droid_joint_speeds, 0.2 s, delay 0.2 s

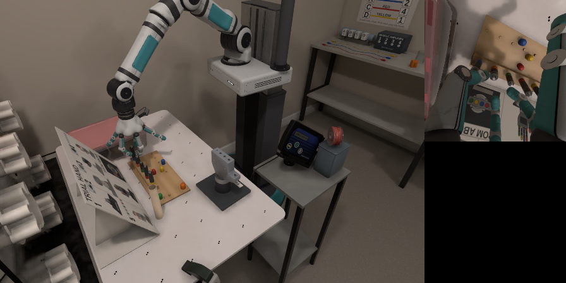R joints -18 47 86 1 46 -50, 644 195 113, 1 1 -100, 37 93 2, 44, tips 0 -30 147, 113 -37 129, 18 24 147, -17 24 146, -107 -35 135. Torso joints 715. Base. Camera 730 1063 743, -35 -72 -60, -89 46 -3

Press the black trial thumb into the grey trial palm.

[0.00, 0.01, -0.01, 0.00, 0.00, 0.00, 0.72, 0.000, 0.000, 0.000, 0.000, 0.000, 0.000, 0.000, 0.000, 0.000, 0.000, 0.000, 0.000, 0.000, 0.000, 0.000, 0.000, 0.000, 0.000, 0.00]
